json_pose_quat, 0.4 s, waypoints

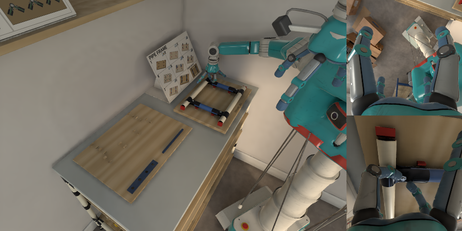R 45 -745 850, -3 6 -100, 16 98 6, 15, tips 0 -14 111, 96 0 109, 0 14 111, -96 0 109. L 417 -17 1390, 0 0 -100, 0 -100 0, 126, tips 0 73 123, 73 0 123, 0 -73 123, -73 0 123. Base. Camera 770 129 1616, -33 -64 -70, -89 45 0
{"right": {"position": [0.045, -0.745, 0.850], "rotation": [0.019, -0.082, -0.996, -0.029], "gripper": 0.015, "thumb": [0.000, -0.014, 0.111], "index": [0.096, 0.000, 0.109], "middle": [0.000, 0.014, 0.111], "ring": [-0.096, 0.000, 0.109]}, "left": {"position": [0.417, -0.017, 1.390], "rotation": [0.001, -1.000, 0.000, 0.002], "gripper": 0.126, "thumb": [0.000, 0.073, 0.123], "index": [0.073, 0.000, 0.123], "middle": [0.000, -0.073, 0.123], "ring": [-0.073, 0.000, 0.123]}, "base": [0.000, 0.000, 0.000]}

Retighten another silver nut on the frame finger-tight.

{"right": {"position": [0.046, -0.746, 0.847], "rotation": [0.019, -0.084, -0.996, -0.030], "gripper": 0.005, "thumb": [0.000, -0.009, 0.111], "middle": [0.000, 0.009, 0.111]}, "left": {"position": [0.417, -0.018, 1.390], "rotation": [0.000, -1.000, 0.000, 0.000]}}
